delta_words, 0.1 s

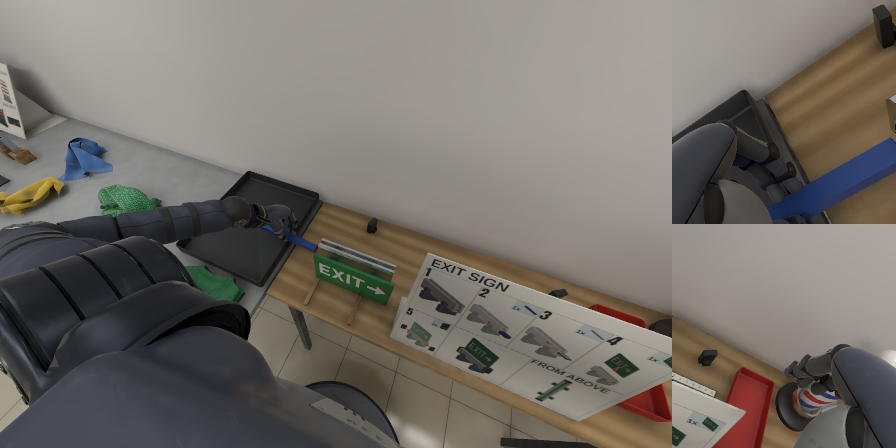R 545 337 51, 0 100 0, 56 0 83, 96, tips 15 -12 123, 21 106 124, 4 106 125, -13 107 122, -28 104 102. L -145 646 465, 14 99 -6, -47 1 -88, 14, tips 14 -31 124, 25 -60 125, 6 -60 125, -10 -43 56, -22 -42 51. Base. Head 34 52. Camera 706, 0 79 62, 100 0 0

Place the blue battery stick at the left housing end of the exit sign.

R right 0 L up 1 close 13t504470488i497512495m499517491r500500500l500500500 B500500500
